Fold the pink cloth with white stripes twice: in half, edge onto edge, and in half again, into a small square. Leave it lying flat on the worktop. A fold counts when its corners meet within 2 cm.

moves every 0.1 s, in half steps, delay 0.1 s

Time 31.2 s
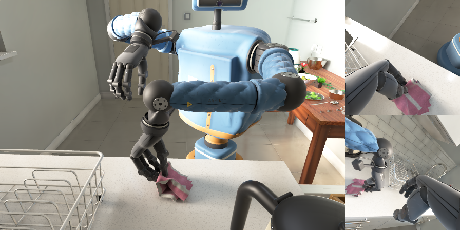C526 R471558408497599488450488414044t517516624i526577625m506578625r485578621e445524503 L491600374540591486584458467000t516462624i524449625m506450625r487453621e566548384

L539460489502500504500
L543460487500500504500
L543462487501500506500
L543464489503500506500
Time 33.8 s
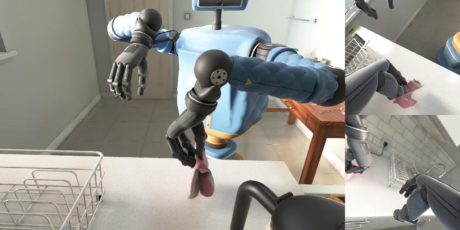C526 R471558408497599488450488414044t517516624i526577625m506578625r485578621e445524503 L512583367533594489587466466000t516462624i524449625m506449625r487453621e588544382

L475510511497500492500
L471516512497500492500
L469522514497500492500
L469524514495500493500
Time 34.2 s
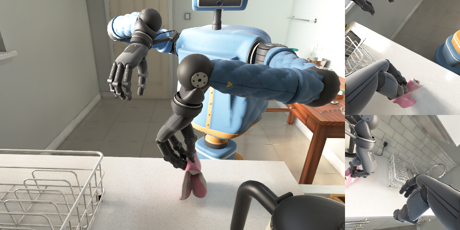C526 R471558408497599488450488414044t517516624i526577625m506578625r485578621e445524503 L506586369538591487585460467000t516462624i524449625m506449625r487453621e582544382

L469526512495500493500
L469526512497500494500
L471528512497500494500e457504507
L471528510497500494500
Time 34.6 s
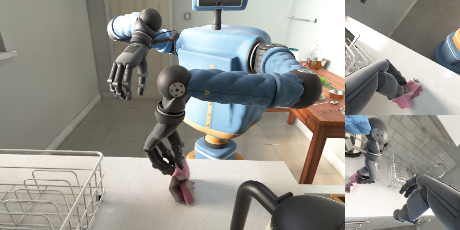C526 R471558408497599488450488414044t517516624i526577625m506578625r485578621e445524503 L500593371543589485583454468000t516462624i524449625m506450625r487453621e573546383

L471528508497500494500
L471528508497500494500
L471526508497500494500
L472520505498500496500
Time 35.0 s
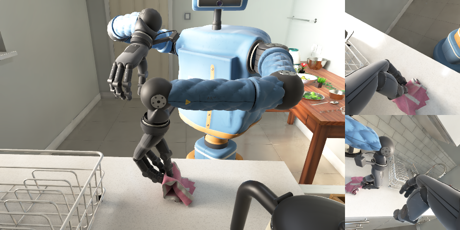C526 R471558408497599488450488414044t517516624i526577625m506578625r485578621e445524503 L493600372548586484580450468000t516462624i524449625m506450625r487453621e564547385

L476514503498500498500
L480508502498500498500
hold
L499498504
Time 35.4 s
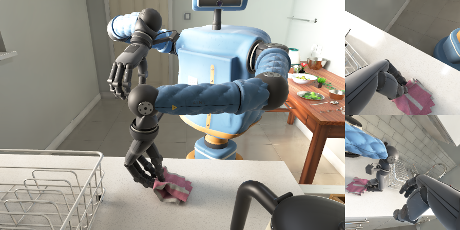C526 R471558408497599488450488414044t517516624i526577625m506578625r485578621e445524503 L488603372550585483579448469000t516462624i524449625m506450625r487453621e557549387

hold
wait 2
L499496504t505471487
L497496504t503481492i499510496m500502498r499494501
L495496505t502502499i501492500m500487501r499486502
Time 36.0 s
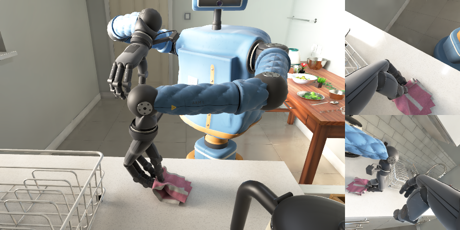C526 R471558408497599488450488414044t517516624i526577625m506578625r485578621e445524503 L488603372550585483579448469000t516462624i524449625m506449625r487453621e556549388

L495494505t501517500i502481501m500481501r498478501
L495494505t501522500i502477499m500477500r498475501
L495494507m500486499r499485499
L493492507t500508500m500493499
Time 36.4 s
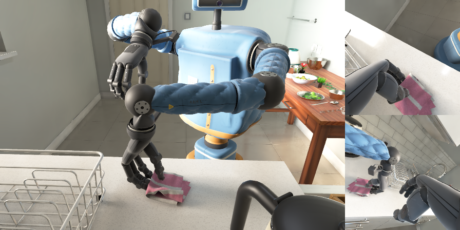C526 R471558408497599488450488414044t517516624i526577625m506578625r485578621e445524503 L487603372550585483579448469025t517474624i525433626m506432625r486432622e555549388

L491488507
L489484507
L489480507
L493478505498494502500
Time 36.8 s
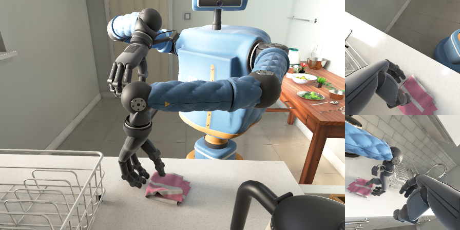C526 R471558408497599488450488414044t517516624i526577625m506578625r485578621e445524503 L484601373550585483579448469040t517482624i526425624m506425624r485425621e553548389

L498476502499488504500i500501500
L506470499497482508500
L512466499496474513500
L519464494496466515500e546484482
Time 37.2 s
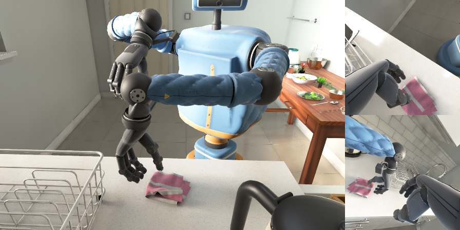C526 R471558408497599488450488414044t517516624i526577625m506578625r485578621e445524503 L484596373548587486583450477040t517482624i526425624m506425624r485425621e554546389

L525462491494462517500
L531466488494460519500
L536472485494460519500
L540480485494458519500
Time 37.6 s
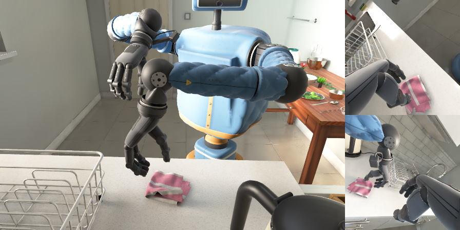C526 R471558408497599488450488414044t517516624i526577625m506578625r485578621e445524503 L488589371539592494592461503040t517482624i526425624m506425624r485425621e567543384

L540484485495456521500
L540488485495454521500
L542492485495454521500
L542494485495454521500e564500500
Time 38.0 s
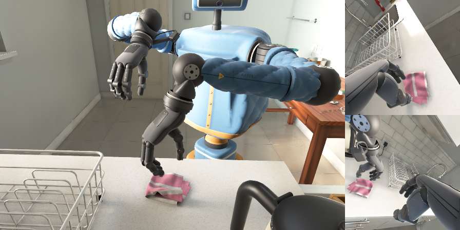C526 R471558408497599488450488414044t517516624i526577625m506578625r485578621e445524503 L497586367525597501590476536040t517482624i526425624m506425624r485425621e584543382

L543494487495454521500
L541496487494456519500
L537500489494460517500
L529500490494466515500
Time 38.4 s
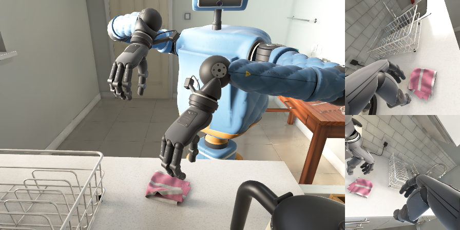C526 R471557408497599488450488414044t517516624i526577625m506578625r485578621e445524503 L505586364509600502575492565040t517482624i526425624m506425624r485425621e598544382

L523498493496474513500
L512498499499486506500
hold
hold
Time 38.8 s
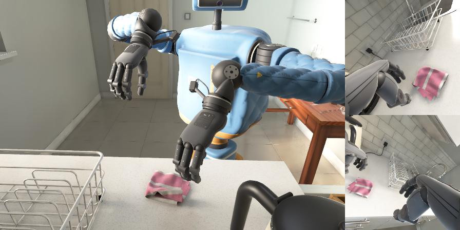C526 R471558408497599489450488414044t517516624i526577625m506578625r485578621e445524503 L510586362500600500561500579040t517482624i526425624m506425624r485425621e604545383

hold
Li500499500
Lt500503501i501495502m500504498r500501499
Lt500513501i501486502m500519487r501513494
L500496504t500523500i502477500m500527472r502530477
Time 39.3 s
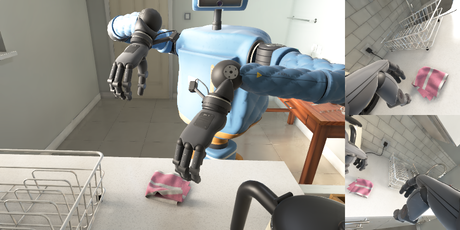C526 R471558408497599488450488414044t517516624i526577625m506578625r485578621e445524503 L510586362500600500561500579041t517482624i526424625m506426624r485425621e604545383

Lt500526498i502477498m500525458r502532459
Lt500520497r501519456
Li501492498m500504480r500506470
Lm500501492r500501489
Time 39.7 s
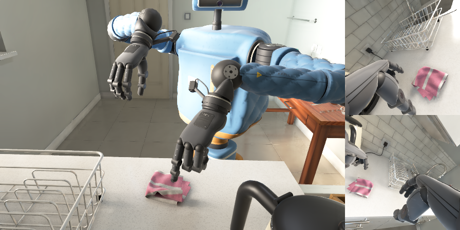C526 R471558408497599488450488414044t517516624i526577625m506578625r485578621e445524503 L510586362500600500561500579066t517509623i529398625m506456583r487460581e604545383

Lm500500496r500500495
Lt500498501i499507501
L501500506500498500500t500492502i499513502
L499502508502496500500t500489502i498515501
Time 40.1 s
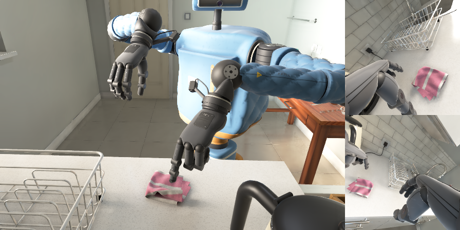C526 R471558408497599488450488414044t517516624i526577625m506578625r485578621e445524503 L510586362500600500561500579070t517513622i529397624m506456575r487460567e604545383

L498504512504494498500t500490501i499512500
L496506517504494498500t500488500i499510500
L496508519504494498500t500490500i499510500
L496508519503494496500t500489500i500505500
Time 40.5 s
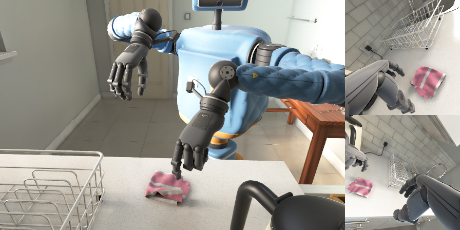C526 R471558408497599488450488414044t517516624i526577625m506578625r485578621e445524503 L509588364501600503558497581048t517500624i527414625m506456575r487460567e602545383

L496510519503494496500t500491500i500504500
L496512517504494498500t500495500i499506499m500500499
L498514516504494498500t500502500i500502500m500500499
L498514516506494497500t500498500m500500501
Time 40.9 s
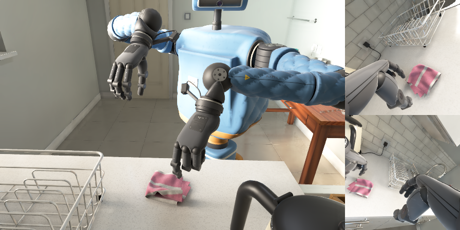C526 R471558408497599488450488414044t517516624i526577625m506578625r485578621e445524503 L509590367503600506554494584033t517488624i526421625m506456575r487460567e600546383

L498514514506494497500t500495500i499505500m500500499r500500499
L496512515503494496500t501485499i499514498m500500497r500500497
L496514515503494496500t500499500i500498500m500500501r500500501
L498514512504494498500m500500501r500500501
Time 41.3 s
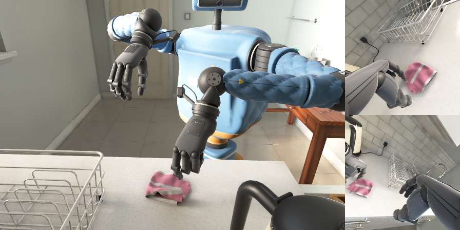C526 R471558408497599489450488414044t517516624i526577625m506578625r485578621e445524503 L508594370505599510550489586025t517484624i526428625m506456573r487460566e597547382

L499512512504496498500m500500502
L499508510504496498500
L499506508
L499502506502498500500
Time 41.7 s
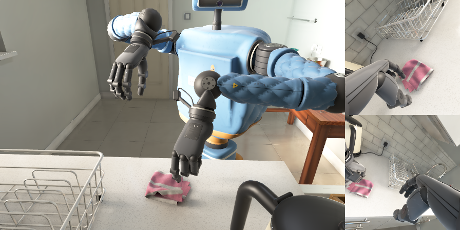C526 R471558408497599488450488414044t517516624i526577625m506578625r485578621e445524503 L508597372507599513547485587031t517486624i526421625m506456575r487460567e595548382

hold
L500498502
hold
hold
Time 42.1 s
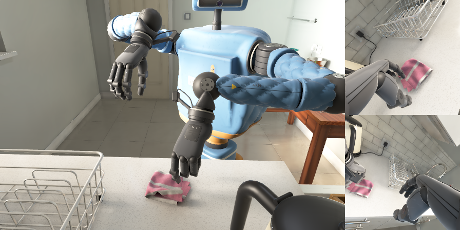C526 R471558408497599488450488414044t517516624i526577625m506578625r485578621e445524503 L507598373507599514546484587031t517486624i526421625m506456575r487460567e595549382

hold
hold
L501504496500496500500
L501512490500494498500
L498512486500494498500
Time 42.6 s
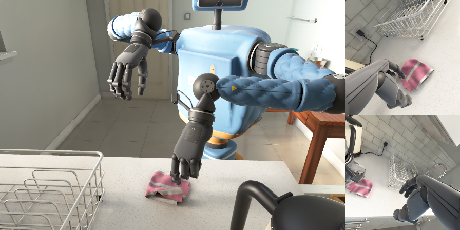C526 R471558408497599488450488414044t517516624i526577625m506578625r485578621e445524503 L508600371507599514544484588031t517486624i526421625m506456575r487460567e595549382

L494506483500494500500e488498499
L494502481502492500500
L494500481502492500500
R500498504 L496502480500494500500
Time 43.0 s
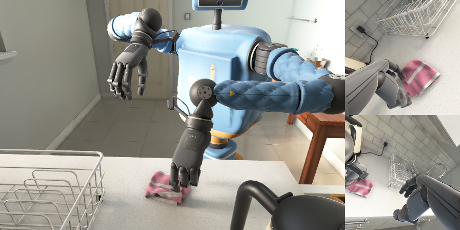C526 R471557408497599488450488414044t517516624i526577625m506578625r485578621e445524503 L506601367507598516539483590031t517486624i526421625m506456575r487460567e593549382

L496502482500494500500
L496502484
L496504484
L499504488
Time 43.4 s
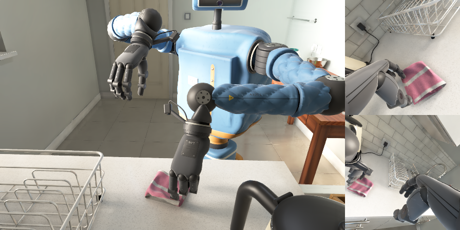C526 R471558408497599489450488414044t517516624i526577625m506578625r485578621e445524503 L505603363507598516536482592031t517486624i526421625m506456575r487460567e591549382

L499504492
L500502498
hold
hold
L500500500500504500500t500496500i500503500
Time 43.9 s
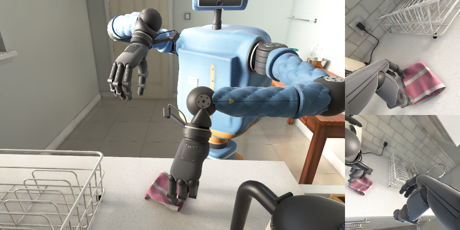C526 R471557408497599488450488414044t517516624i526577625m506578625r485578621e445524503 L505604361506598516536483592031t517486624i526422625m506456575r487460567e590550382

L502500498500508500500t500494500i500505500
L501500496498510500500t500494500i500505500
L500502496496512500500t500495500i500505500
L500500498496514500500t500495499i499505499m500500499
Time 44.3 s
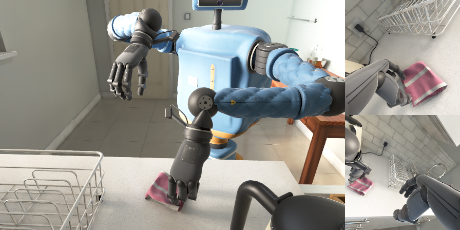C526 R471558408497599488450488414044t517516624i526577625m506578625r485578621e445524503 L505604360507599515541483590024t517481624i526426625m506456575r487460567e591550382

L502500500494514503500t500499500i500501500m500500501
L502504502485510508500t500496499i500504499m500500499
L503504506475504513500t500501500i500499501m500500501
L503504510476500515500i500498501
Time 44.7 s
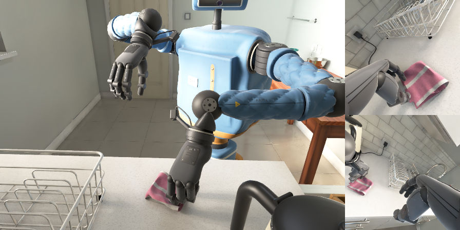C526 R471558408497599489450488414044t517516624i526577625m506578625r485578621e445524503 L505605358505600508549491586017t517478624i526431624m506456575r487460567e594551382

L503502508481500512500i500496501
hold
L500500504496500502500
hold
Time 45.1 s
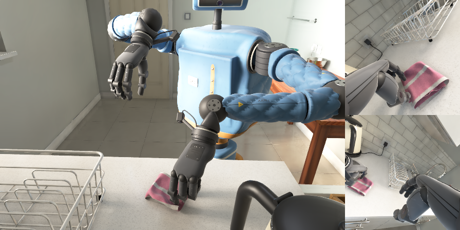C526 R471557408497599488450488414044t517516624i526577625m506578625r485578621e445524503 L505605359497600494550506586018t517478623i526429625m506456575r487460567e598553383

Li500498501
L500496502
Lt500502501
Li500499500
hold
Lt500502500
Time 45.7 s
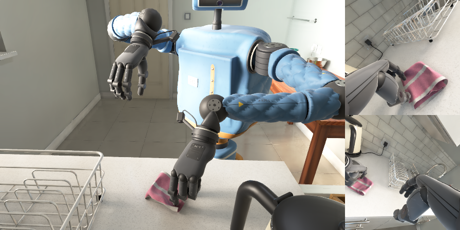C526 R471558408497599489450488414044t517516624i526577625m506578625r485578621e445524503 L505605359496600494550507586019t517478624i526428625m506456575r487460567e599553383

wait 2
Li500500499
hold
L500498504492500503500t500506500i501496499
L503502506481500510500t500507500
L505502507483500510500t500507500i500497501
L505506511
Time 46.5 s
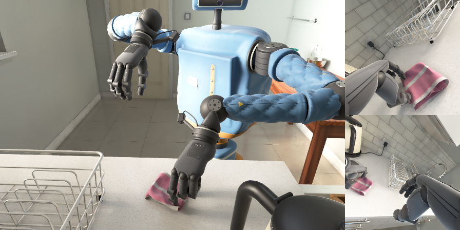C526 R471557408497599488450488414044t517516624i526577625m506578625r485578621e445524503 L505605359493599487549515586023t517481623i526425624m506456575r487460567e600553383

L503506510498498500500
L503506512500496498500t500507501i500501500
L504506514502496498500t500508501
L506506513
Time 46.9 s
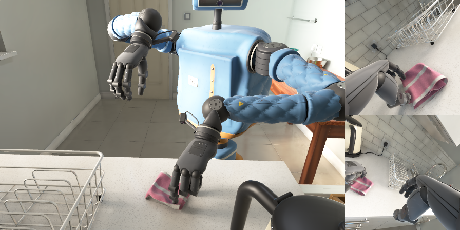C526 R471558408497599489450488414044t517516624i526577625m506578625r485578621e445524503 L506605360491598484548518586023t517480623i526424625m506456575r487460567e601554383

Lt500508501
L503506506t500508501
Lt500509501
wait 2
L502502504506498497500
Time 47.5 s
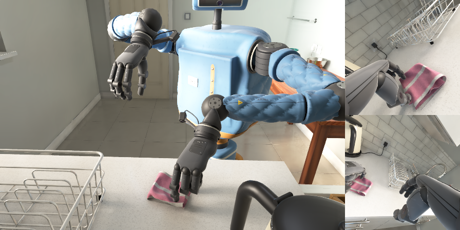C526 R471558408497599488450488414044t517516624i526577625m506578625r485578621e445524503 L506605361492598485547517586025t517482624i526425625m506456575r487460567e601554383

L502494502511498493500
L499484494515500490500
L497474488519500490500t500501500
L495472478525498487500t500496499i499504499m500500499
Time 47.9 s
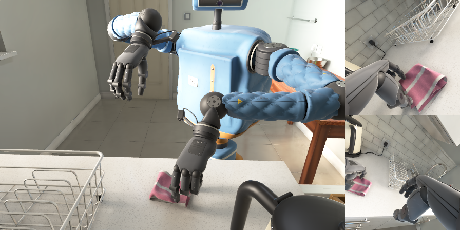C526 R471558408497599489450488414044t517516624i526577625m506578625r485578621e445524503 L506604360497600492547508588032t517489624i526425625m506456575r487460567e599553383

L492474469526498485500t500489498i499509498m500500497r500500498
L492482465529500486500t500496500i500499500m500500499r500500501
L494492467527500487500t500498500m500500501r500500501
L495500474521498489500r500500501
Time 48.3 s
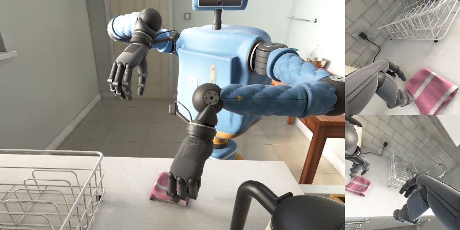C526 R471557408497599488450488414044t517516624i526577625m506578625r485578621e445524503 L505599354507599513546485588022t517482623i526431624m506456573r487460566e592550382

L496504484515498492500m500500501
L499504494507500495500
hold
hold
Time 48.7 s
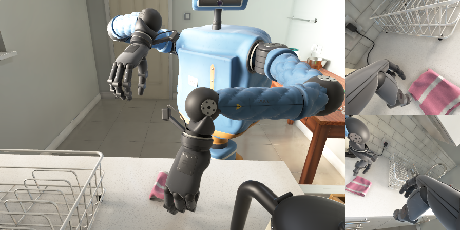C526 R471558408497599489450488414044t517516624i526577625m506578625r485578621e445524503 L505600350513596525544472585025t517483624i526425625m506456575r487460567e585550382

hold
L513494510498500500500
L527492519496498502500e532492500
L536490528494498503500
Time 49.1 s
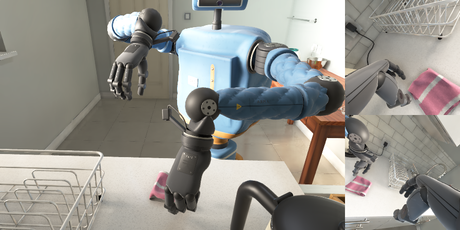C526 R471558408497599488450488414044t517516624i526577625m506578625r485578621e445524503 L506600351513596525544472585025t517483623i526425625m506456575r487460567e587550382

L543490535494498503500
L546492545494498503500
L545494551494498503500
L537500556492498503500
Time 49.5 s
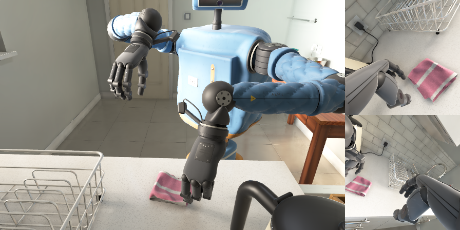C526 R471558408497599489450488414044t517516624i526577625m506578625r485578621e445524503 L514599358510597520543477587025t517483623i526425625m506456575r487460567e599548383

L527506559494498503500
L515512553496500502500
L503518542496500502500
L495518527496500502500
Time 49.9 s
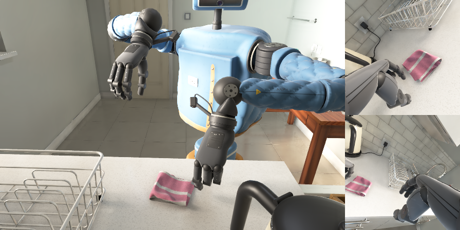C526 R471557408497599488450488414044t517516624i526577625m506578625r485578621e445524503 L520601369508598516543483589025t517483623i526425625m506456575r487460567e607549384

L494514515
L494508513
L492500513
L494496513
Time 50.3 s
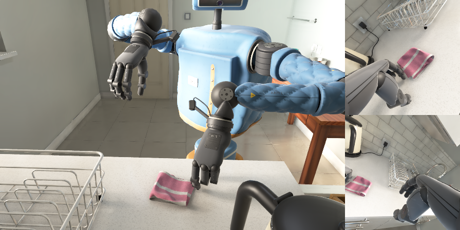C526 R471558408497599489450488414044t517516624i526577625m506578625r485578621e445524503 L519605373507599514543485589025t517483623i526425625m506456575r487460567e606551384

L495496511
L495496511
L495498511
L495498511
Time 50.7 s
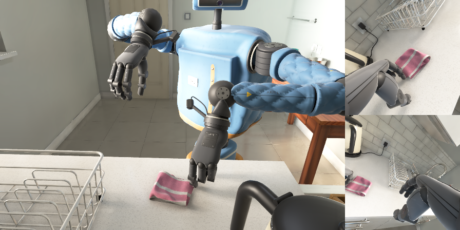C526 R471558408497599489450488414044t517516624i526577625m506578625r485578621e445524503 L518604375507599514543484589025t517483623i526425625m506456575r487460567e605551384

L495496509
L497496506
hold
hold
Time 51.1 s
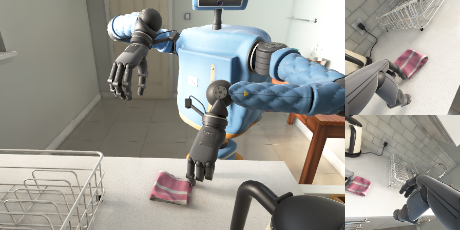C526 R471558408497599488450488414044t517516624i526577625m506578625r485578621e445524503 L517604376507599514543484589025t517483623i526425625m506456575r487460567e603551384

L501496508
L499496512500498500500
L498498514
L498498512
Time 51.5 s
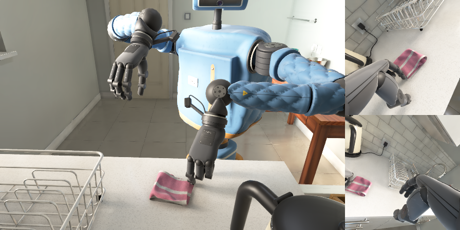C526 R471558408497599488450488414044t517516624i526577625m506578625r485578621e445524503 L517604378506599514543484589025t517483623i526425625m506456575r487460567e603551383

L499496510e492496499
L499496510e494494499
L501496508
L506494503
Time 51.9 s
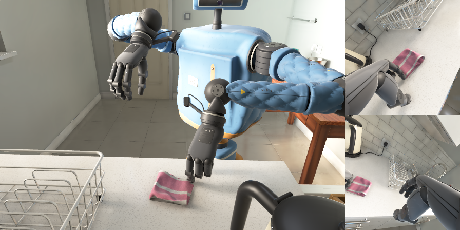C526 R471557408497599488450488414044t517516624i526577625m506578625r485578621e445524503 L516604380506599514542484589025t517483623i526425625m506456575r487460567e602551383

L514488498
L520482496
L517478494
L513476492
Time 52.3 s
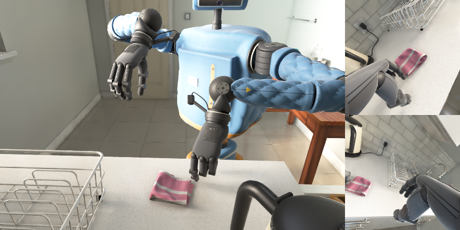C526 R471558408497599489450488414044t517516624i526577625m506578625r485578621e445524503 L519602379506599514542484589025t517483623i526425625m506456575r487460567e605550384

L508484497
hold
hold
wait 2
L501490508494512499500t500498500i500502500
